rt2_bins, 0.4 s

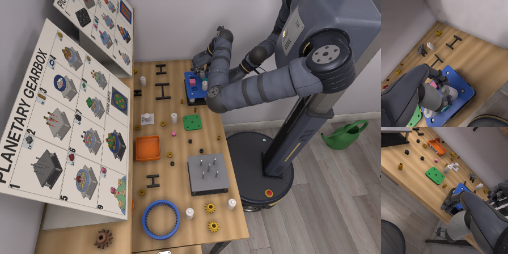R 271 -40 872, 0 0 -100, 94 35 0, 40, tips 15 19 124, 24 74 125, 6 74 125, -10 40 66, -22 40 59. L 405 -134 906, -13 -2 -99, -99 1 13, 20, tips 15 -29 124, 24 -64 125, 6 -63 125, -10 -42 56, -22 -42 51. Base. Camera 399 740 1710, 3 -56 -83, -99 -10 3

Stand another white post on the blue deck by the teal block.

0 128 128 128 128 128 128 149 128 128 128 128 128 128 128 128 128 128 128 128 128 128 128 124 128 124 135 101 129 242 128 128 128 128 128 128 128 128 128 128 128 128 128 128 128 128 128 128
